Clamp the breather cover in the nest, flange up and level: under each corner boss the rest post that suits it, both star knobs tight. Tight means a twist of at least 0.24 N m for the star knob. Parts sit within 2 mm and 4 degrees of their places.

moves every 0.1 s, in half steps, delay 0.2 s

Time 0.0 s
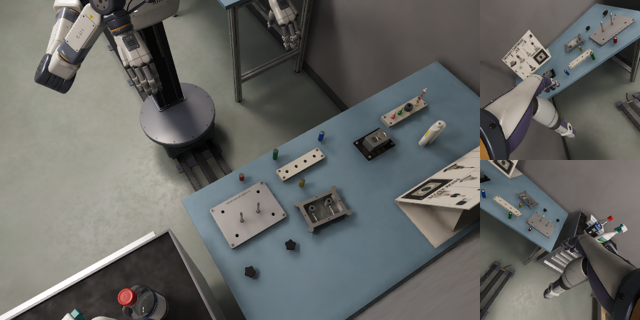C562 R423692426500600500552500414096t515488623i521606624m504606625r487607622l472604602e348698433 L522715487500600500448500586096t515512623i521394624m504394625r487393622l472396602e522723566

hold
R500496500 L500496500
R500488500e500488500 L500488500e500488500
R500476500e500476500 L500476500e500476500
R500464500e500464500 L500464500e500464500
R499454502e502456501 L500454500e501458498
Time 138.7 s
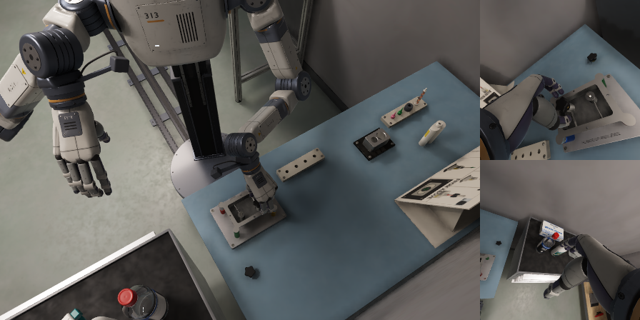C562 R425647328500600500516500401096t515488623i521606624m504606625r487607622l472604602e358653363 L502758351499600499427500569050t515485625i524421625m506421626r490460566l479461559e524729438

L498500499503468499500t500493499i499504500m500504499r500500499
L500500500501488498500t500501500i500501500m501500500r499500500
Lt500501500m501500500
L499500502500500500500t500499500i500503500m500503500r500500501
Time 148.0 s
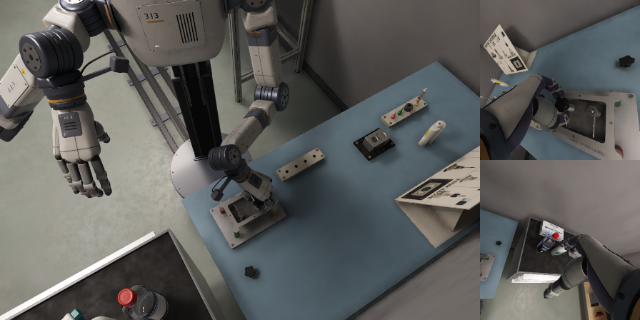C562 R425647329500600500516500401096t515488623i521606624m504606625r487607622l472604602e358653363 L502759351501600500408501538038t515478624i524426625m506426625r490460566l478461559e514730434

Lt500499500i500502500
Lt500495500i500503500m500502500
Lt500501500i500501500m500501500r500501500
Lt500495500i500502500m500502500r500500499
Lt499500500i500502500r500501500
Lt500497500i500504500m500504500
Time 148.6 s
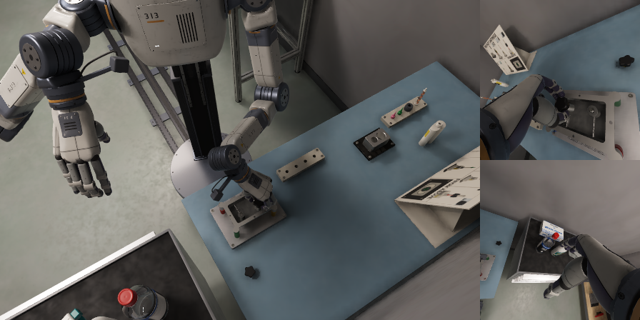C562 R425647328500600500516500401096t515488623i521606624m504606625r487607622l472604602e358653363 L501759351501600500408501539030t515474624i524430625m506429625r490460566l478461559e514730434

Lt500502500i500504500
Lt500501500i499500500m500499500
Lt500492498i499503499m500503499r500499499
Lt501482496i499507498m500507498r500500497l500500497
Li499508498m500508498l501500497
Lt501486496r500500497
Lt501486496i499508498r500500497l501499498
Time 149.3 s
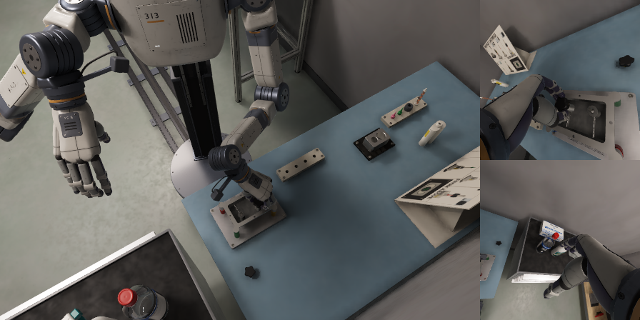C562 R425647328500600500516500401096t515488623i521606624m504606625r487607622l472604602e358653363 L501759351501600500408501539026t515472624i523432625m506431625r490460564l478460558e514730434

Li499509498m499508497l501500498
Lt502485496r500500497l500500498
L500500500500512500500t502484495r500499497l500500498
L502500501500530500500l500500498
L501500503499550502500t502483495i499509498r500499497l500499498
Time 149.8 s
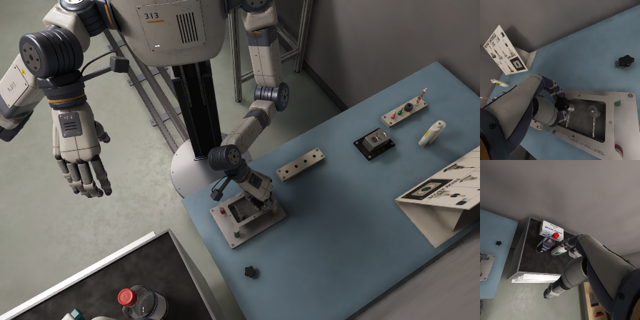C562 R425647328500600500516500401096t515488623i521606624m504606625r487607622l472604602e358653363 L501759351501600500408501539025t515472624i523433625m506432625r490460560l479460554e515730434

L502500501499568502500t501482494i499510497m500508497l500499498e575488532
L500500500500578500500t500481494i499511497m500509497r500499498
L500500500500580500500t500480494l500499499
L500500500500580500500r500499499
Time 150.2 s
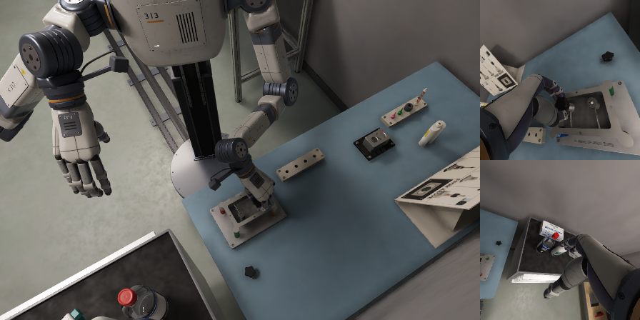C562 R425647329500600500516500401096t515488623i521606624m504606625r487607622l472604602e358653363 L502759351501600500431500572025t516472624i523433625m506432624r490459557l478459552e529728440

L502500501500580500500r500498499e588456518
L503500499499580502500
L501500498501580503500
L501500498501580503500
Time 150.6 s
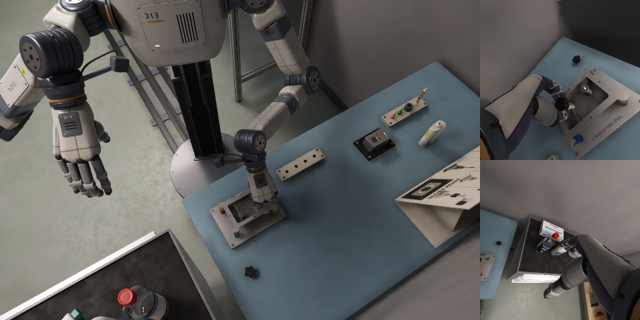C562 R425647329500600500516500401096t515488623i521606624m504606625r487607622l472604602e358653363 L502759352502600500481500598024t515472624i524433625m506432625r490457556l478458551e546720444

L501502498499580502500
L501502498499580502500
L501500498500580500500
L502502496502578501500
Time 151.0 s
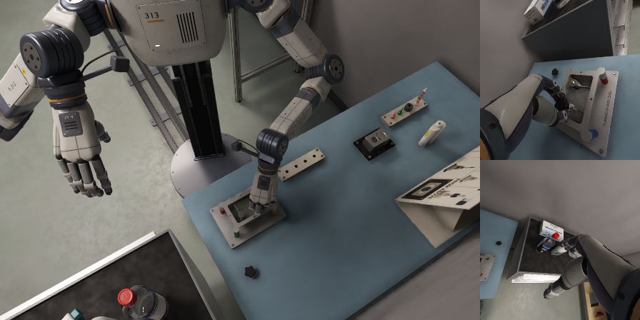C562 R426647329500600500516500401096t515488623i521606624m504606625r487607622l472604602e358653363 L502759352501600499539500592024t515472624i524433625m506432624r490457556l478458551e560708441

L502502496502580501500
L502502496500580500500
L500502496500580500500
L499502497502580501500
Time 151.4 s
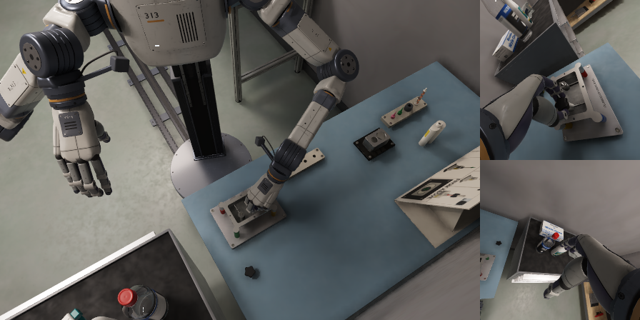C562 R425647329500600500516500401096t515488623i521606624m504606625r487607622l472604602e358653363 L502759352501600500583499556024t516472624i524433625m506433624r490457556l478458551e563700432

L499502497502582501500
L499502497502582501500
L499502497501580498500
L497502497501580498500
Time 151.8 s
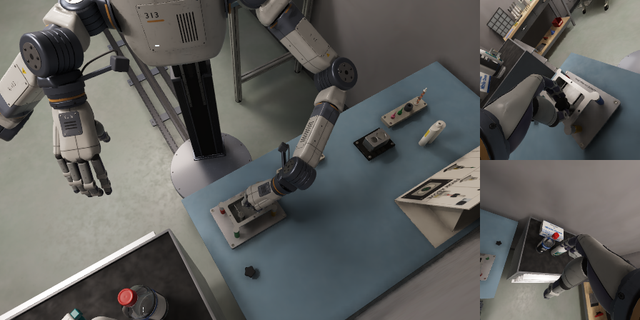C562 R425647329500600500516500401096t515488623i521606624m504606625r487607622l472604602e358653363 L503759352500600499600500502024t516472624i524433625m506433624r490457556l478458551e557699421

L497502497503580499500t499479493
L497502497503580499500
L496502498501580498500
L496502498501568498500
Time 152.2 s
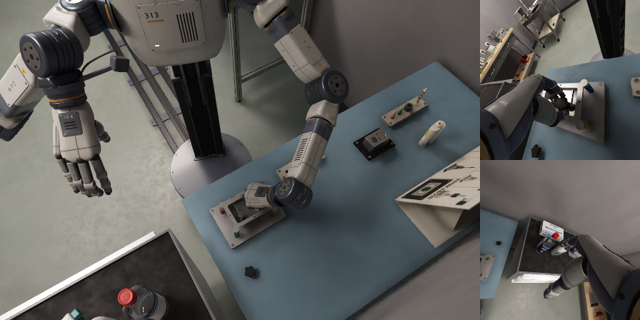C562 R425647329500600500516500401096t515488623i521606624m504606625r487607622l472604602e358653363 L503759351499600499585500447024t516472624i524433625m506433624r490457556l478458551e547697407

L496502498501552498500
L498502499501530498500
hold
L498502499501504498500
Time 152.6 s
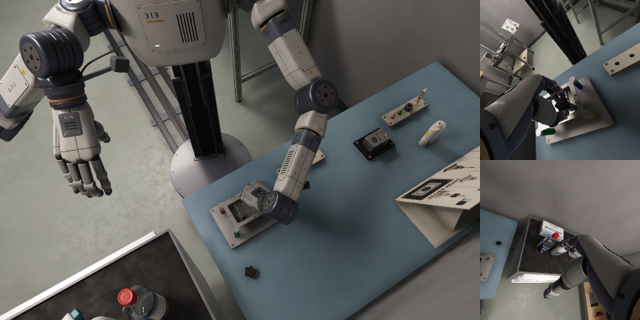C562 R425647329500600500516500401096t515488623i521606624m504606625r487607622l472604602e358653363 L503759351499600499554500416024t516472624i524433625m506433624r490457556l478458551e541694401

hold
Lt499482495i498509498m501507498
Lt499493498i499504499m500503499
Lt500501500i500499500m500499500
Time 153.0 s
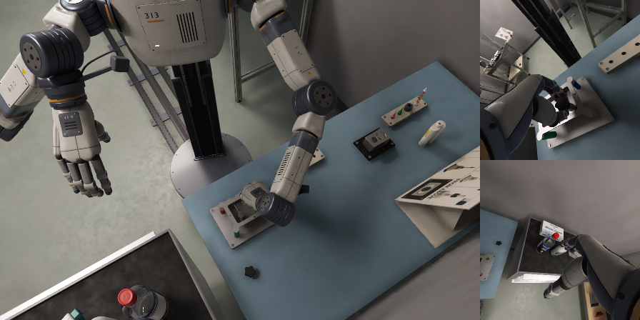C562 R425647329500600500516500401096t515488623i521606624m504606625r487607622l472604602e358653363 L503759351499600500552500414025t516472624i524433625m506432625r490457556l478458551e541694400

Lt500503500i500497500m499497500
Lt500504500i500495500m500495500
Lt499512500i500488500m500488500r500502504l501502502
L500500500t499512500i500491500m501491500l501503503
Lt499508500r500502507l500501504
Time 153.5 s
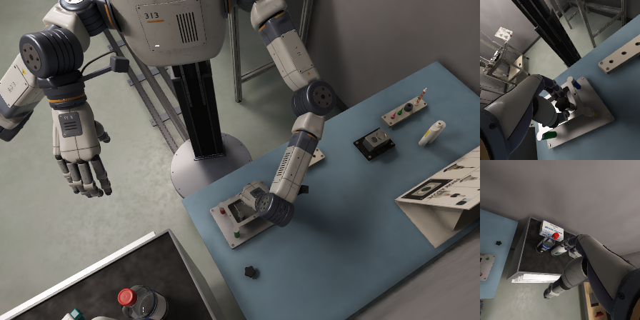C562 R425647328500600500516500401096t515488623i521606624m504606625r487607622l472604602e358653363 L502759351500600500552500414036t516478624i524427625m506426625r490457556l478459551e540694400

Ll500501503
hold
Lr500500502l500500502
Lr500500502l500500502
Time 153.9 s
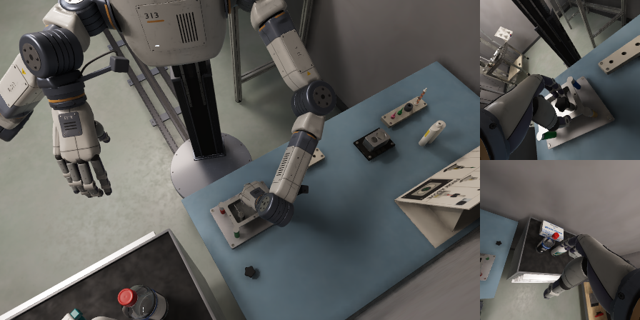C562 R425647328500600500516500401096t515488623i521606624m504606625r487607622l472604602e358653363 L502759351500600500552500414050t515486624i524421625m506421625r490459564l478461556e540694400

L500500500500498500500
L500500500500484500500r500500502l500500502
L500500500500466500500
L502500501500440500500l501500502
L501500503500420500500e552514555
L503500503500410500500
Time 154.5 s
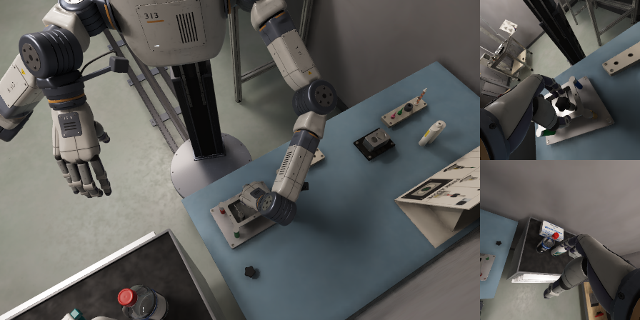C562 R425647328500600500516500401096t515488623i521606624m504606625r487607622l472604602e358653363 L502759351500600500566500425050t515486624i524421625m506421625r490459566l478461559e544696404

L502500501499406502500
L502500501497404501500
L501500503497406501500
L499500502497404501500
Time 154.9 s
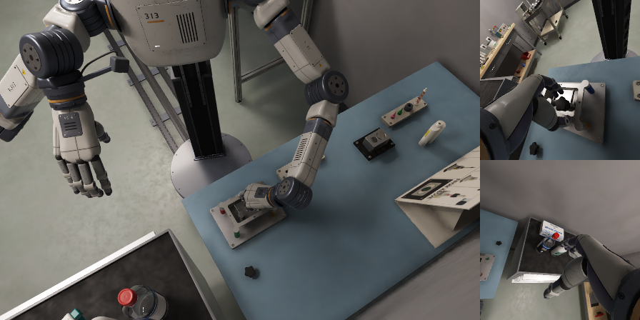C562 R425647328500600500516500401096t515488623i521606624m504606625r487607622l472604602e358653363 L503759351501600500598499480050t515486624i524421625m506421625r490459566l479461560e555700419

L499500502499404502500
L497498501499406502500
L497498501497410501500e507520556
L497500501498410499500e486540555
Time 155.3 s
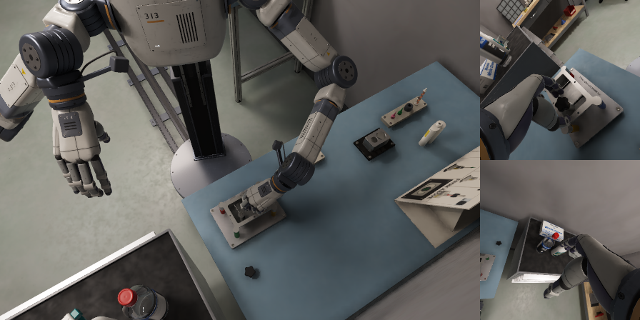C562 R425647328500600500516500401096t515488623i521606624m504606625r487607622l472604602e358653363 L503759352501600500588499547050t515486624i524421625m506421625r490459566l479461560e562701433

L497502501500408500500
L496500500498406499500
L498500499498404499500
L498500499498404499500
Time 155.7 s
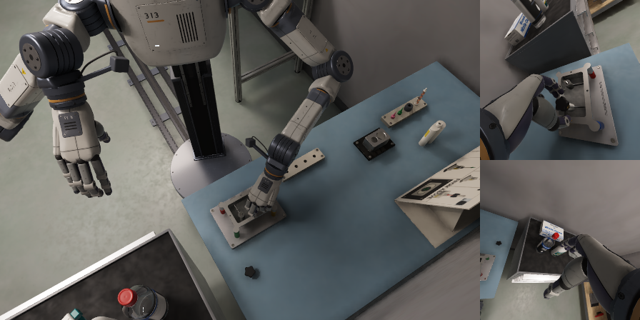C562 R425647328500600500516500401096t515488623i521606624m504606625r487607622l472604602e358653363 L502759352500600500541499591050t515486624i524421625m506421625r490459566l479461560e557711443

L498502499499404497500
L498502499501404498500
L498500499501406498500
L497502501501404498500
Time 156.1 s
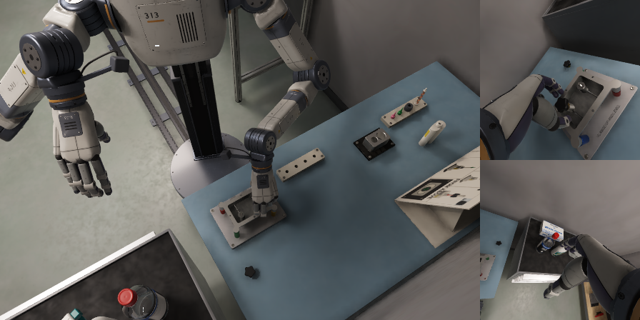C562 R425647329500600500516500401096t515488623i521606624m504606625r487607622l472604602e358653363 L502759351500600499474501596050t515486624i524421625m506421625r490459566l479461560e539724444

L497502501501406498500t500498500i500502500m500501500e404524456
L497500501503418499500t500497500e426510451
L498500499503438497500t500499500i500501500
L498500499502464496500t500496500i500502500m500501500
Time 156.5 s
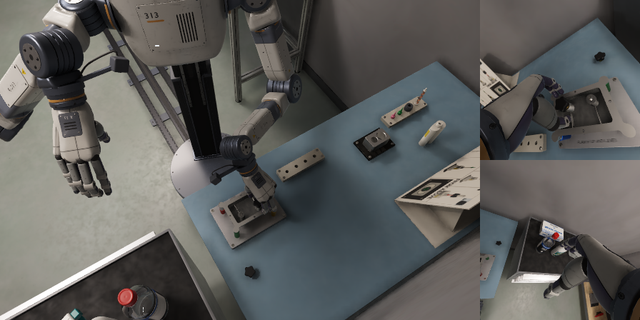C562 R425647329500600500516500401096t515488623i521606624m504606625r487607622l472604602e358653363 L502759351500600499419500558049t515485624i524422625m506421625r490459566l479461560e520730437

L497500501501486498500t501488498i499506499m500505499r500500498l500500498
Lt500500501i500501500m500500501r500501500l499500500
L500500500t500493499i500504500m500504500r500500499l500500499
Lt499501501i500503501m500503501r500500501l500500501
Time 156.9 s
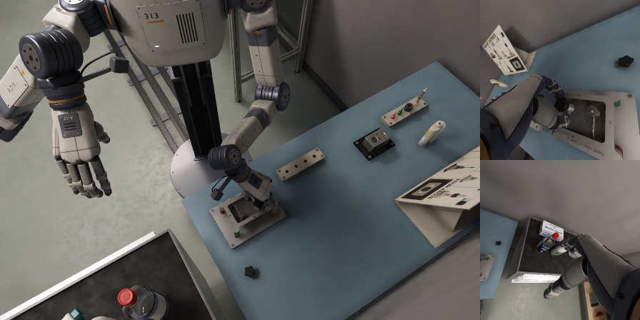C562 R425647328500600500516500401096t515488623i521606624m504606625r487607622l472604602e358653363 L501759351501600500408501539038t515477623i523426625m506424624r490459565l479461559e515730434

Lm500505500
Lt500499500i500501500m500501500
Lt501490498i500505499m500504499r500500498l500500499
Lt500496500i500506500m500505500r499500500l500500501
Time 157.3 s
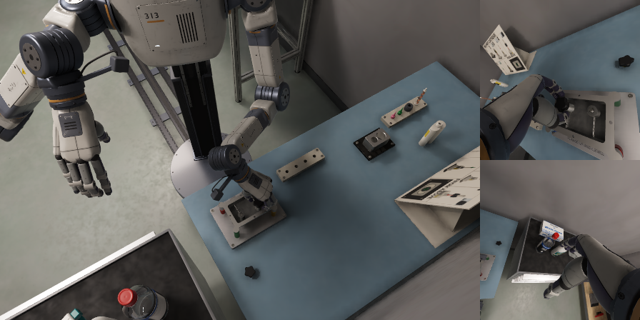C562 R425647328500600500516500401096t515488623i521606624m504606625r487607622l472604602e358653363 L501759351501600500408501539035t515478624i523429626m506428625r490460566l479461559e515730434

Li500504500m500504500l500500501
Lt500501500i500500499m500499500r500500501l500500501
Lt501491498i500503499m500502499r500500499l500500498
Lt502482495i499507498m500506498r500500497l501500497
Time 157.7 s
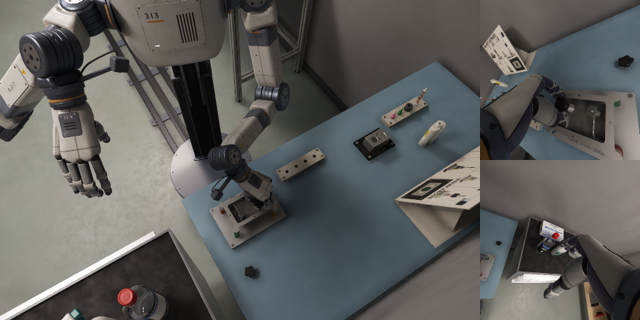C562 R425647328500600500516500401096t515488623i521606624m504606625r487607622l472604602e358653363 L502759351501600500408501539029t515474624i524431625m506430625r490460566l479461560e515730434

Lt502479494i499510498m499509497
Lr500500497l501499497
Lt501481494i498511497m500511497r500500497
Li498511497l501500498
Lt502480494r500500497l500500498
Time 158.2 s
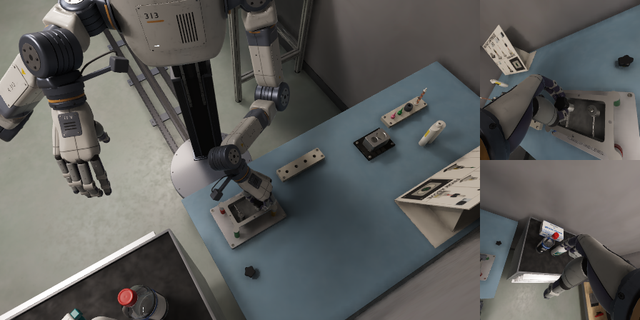C562 R425647328500600500516500401096t515488623i521606624m504606625r487607622l472604602e358653363 L501759351501600500408501539025t516471624i524432625m506431625r490460562l479460556e515730434

Ll500500498
hold
Lr500499497l500499498
L500500500500510500500
L502500501500526500500
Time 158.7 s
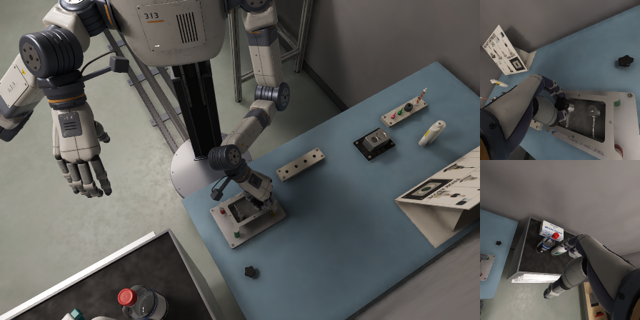C562 R425647328500600500516500401096t515488623i521606624m504606625r487607622l472604602e358653363 L501759351501600500408501539025t516471624i524433625m506431625r490460559l479460553e515730434

L502500501500548500500t501480493r500499499l500499499
L502500501500568500500e576488530
L502500501500578500500
L502500501500580500500r499499499
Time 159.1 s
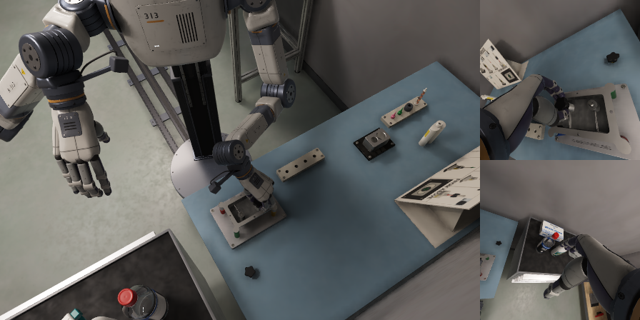C562 R425647329500600500516500401096t515488623i521606624m504606625r487607622l472604602e358653363 L501759351501600500425501566024t516471624i523433625m506432625r490458557l478459551e524729438

L502500501500580500500
L503500499502580501500
L501500498501580503500e586448509
L501500498499580502500
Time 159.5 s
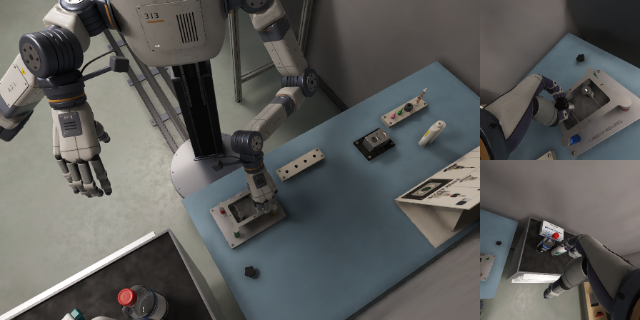C562 R425647329500600500516500401096t515488623i521606624m504606625r487607622l472604602e358653363 L502759352502600500473500596024t516472624i523433625m506432625r489458556l478458551e542723443

L503502499499580502500
L501502498499580502500
L501502498502582501500
L501502498502582501500
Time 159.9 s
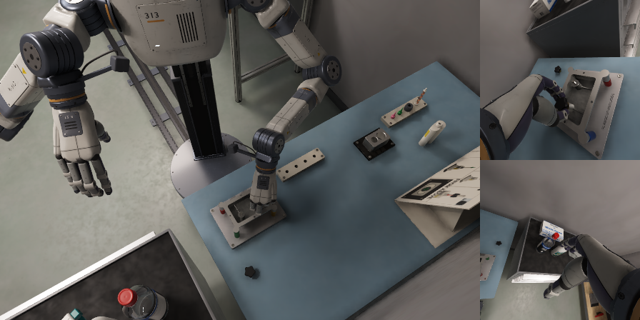C562 R425647329500600500516500401096t515488623i521606624m504606625r487607622l472604602e358653363 L502759352501600500530500595024t516472624i523433625m506432625r489458556l478458551e557711442

L502502496501580503500
L502502496499578502500
L502502496500580500500
L500502496502580501500
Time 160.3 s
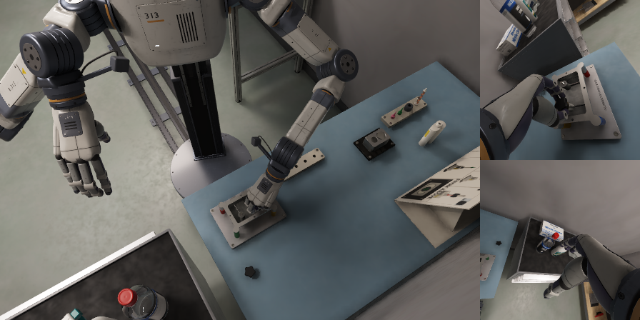C562 R425647329500600500516500401096t515488623i521606624m504606625r487607622l472604602e358653363 L502759352501600499577500563024t516472624i523433625m506432625r489458556l478458551e563701435

L500502496502580501500t499479493i499509498m500508497r500499500
L500502496502582501500
L500502496502582501500
L497502497502580501500
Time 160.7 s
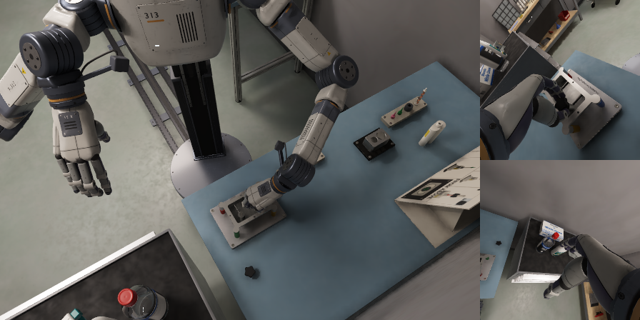C562 R425647329500600500516500401096t515488623i521606624m504606625r487607622l472604602e358653363 L503759352501600499599499510024t517472624i524433625m506432625r490457556l478458551e559699424

L497502497500580500500
L497502497500582500500
L497502497501582498500
L495502496501580498500
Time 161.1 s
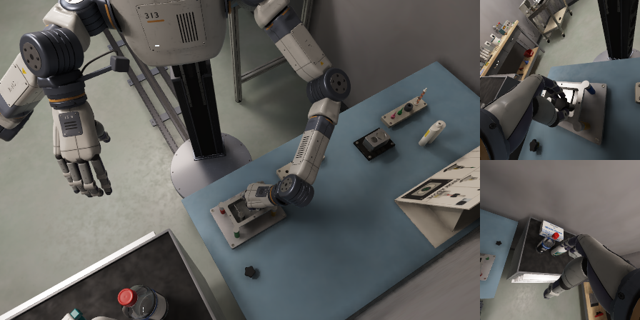C562 R426647329500600500516500401096t515488623i521606624m504606625r487607622l472604602e358653363 L503759351500600499589500454024t516472624i524433625m506432625r490457556l478458551e550697411

L495502496501568498500
L495502496503554499500
L495502498501532498500
L496502498500514500500
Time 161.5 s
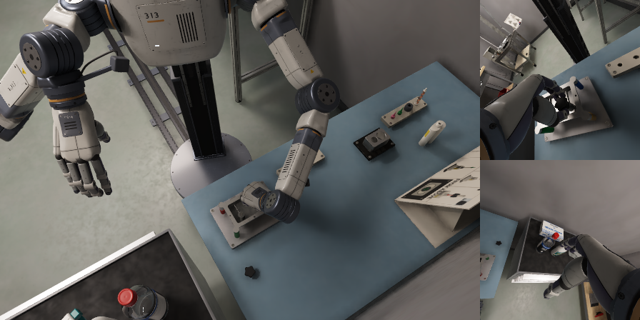C562 R425647329500600500516500401096t515488623i521606624m504606625r487607622l472604602e358653363 L503759351500600500557500418024t516471624i524433625m506432625r490457556l478458551e541695401

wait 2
Lt498481494
Lt499491498i499504499m500504499
Lt500501500i500499500m500499500
Lt500503500i500497500m500497500
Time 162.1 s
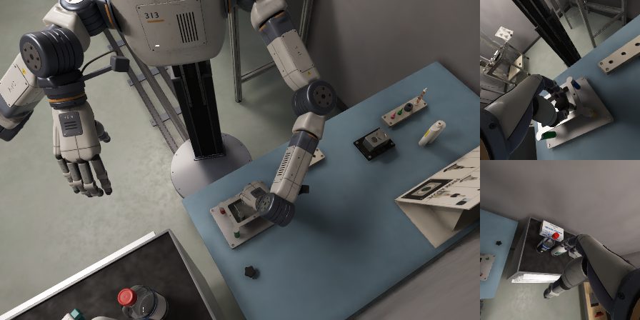C562 R425647329500600500516500401096t515488623i521606624m504606625r487607622l472604602e358653363 L503759351500600500552500415025t516472624i524433625m507432625r490457556l478458551e540694400

Lt500504500i500495500m500495500
Lt499512500i500489500m500488500r500501502l500501502
L498500499t499512500m500492500r500500504l500501503
Lt499509500r500501504
Li499498500r501503504l501501505
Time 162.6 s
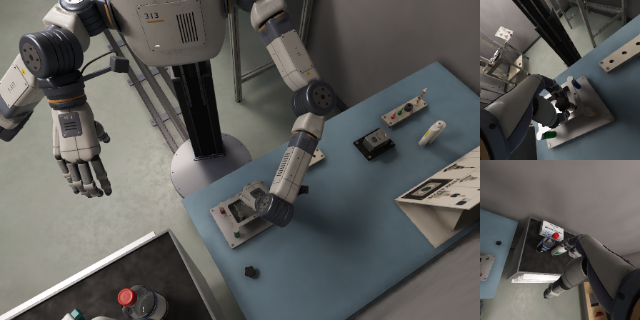C562 R425647328500600500516500401096t515488623i521606624m504606625r487607622l472604602e358653363 L502759351500600500552500415042t516480624i524424625m507423625r490458557l478459552e540694400

Lr500503504l501501504
Lr500502504l500500503
Lr500500502l500500502
Lr500500502
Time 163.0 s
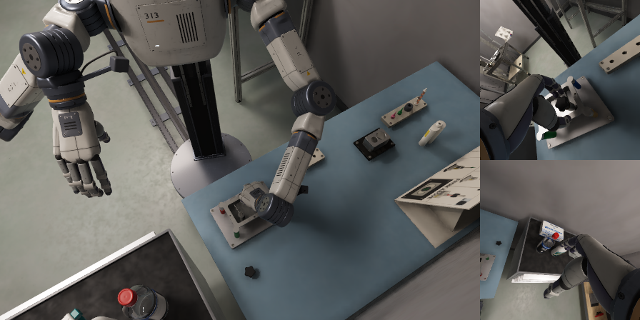C562 R425647328500600500516500401096t515488623i521606624m504606625r487607622l472604602e358653363 L502759351500600500552500415051t515486624i524420625m507421625r490460563l479460557e540694400

L500500500500486500500r500499502l501501502
L502500501500468500500l501501501
L502500501500442500500
L501502503500420500500e551514552
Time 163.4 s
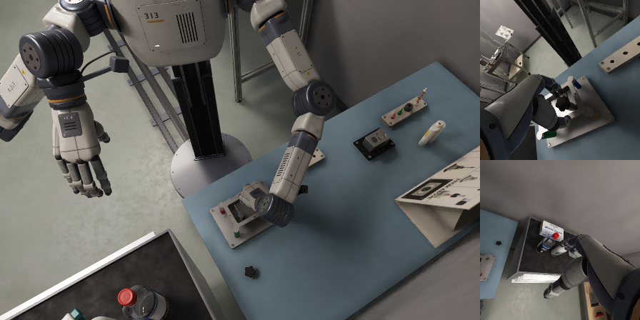C562 R425647328500600500516500401096t515488623i521606624m504606625r487607622l472604602e358653363 L502759351500600500558500418051t515486624i523420625m507421625r490460565l479461559e542695402

L501500503500408500500
L501500503499404502500
L501500503497404501500
L501500503497406501500
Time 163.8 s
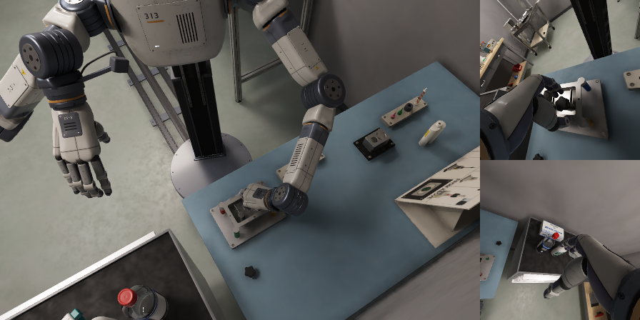C562 R425647328500600500516500401096t515488623i521606624m504606625r487607622l472604602e358653363 L502759351501600500593499463051t515486624i523420625m507421625r490460566l479461560e552698414

L499498502499404502500
L499500502499404502500
L497500501497406501500
L497500501498408499500e503526561
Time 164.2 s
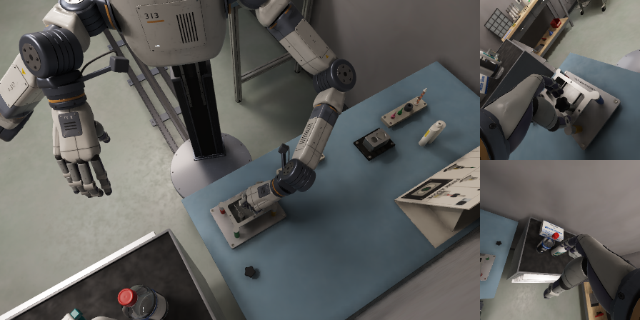C562 R425647328500600500516500401096t515488623i521606624m504606625r487607622l472604602e358653363 L502759351501600500595499532051t515486624i523420625m507421625r490460566l479461560e561700430

L497500501498408499500
L497502501498406499500
L498500499498406499500
L498500499498404499500
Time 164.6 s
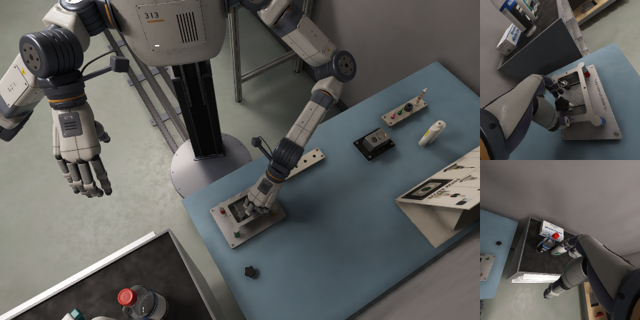C562 R425647328500600500516500401096t515488623i521606624m504606625r487607622l472604602e358653363 L502759352501600500555499584051t515486624i523420625m507421625r490460566l479461560e560707441

L498500499498404499500
L498500499498404499500
L498500499499402497500
L498500499501402498500
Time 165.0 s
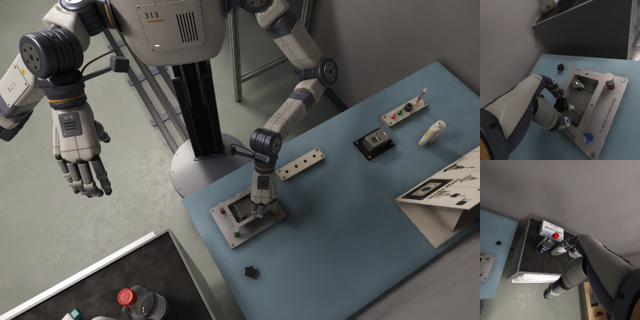C562 R425647328500600500516500401096t515488623i521606624m504606625r487607622l472604602e358653363 L502759352499600500489500599051t515486624i523420625m507421625r490460566l479461560e544721444

L497502501501404498500
L497502501501404498500t500499500i500501500e397526455
L498500499502416496500t500496500i500502500m500501500e421510451
L498500499503434497500t500487499i500506499m500505499r500500498l500500498
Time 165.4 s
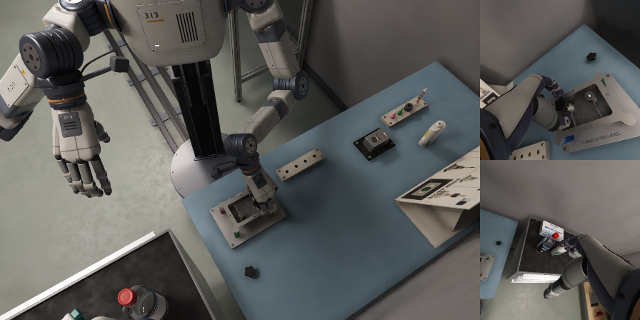C562 R425647328500600500516500401096t515488623i521606624m504606625r487607622l472604602e358653363 L502759351499600499427500569051t515486624i523420625m507421625r490460566l479461560e523729439

L498500499503460499500t500495500i500502500m500502500r500500499l500500499
L497500501t501486498i500508499m500507499r500500498l500499498
L500498500501496498500t500498500i500502500m500501500r500500501l500500501
Lt499503501i500500501m500500501
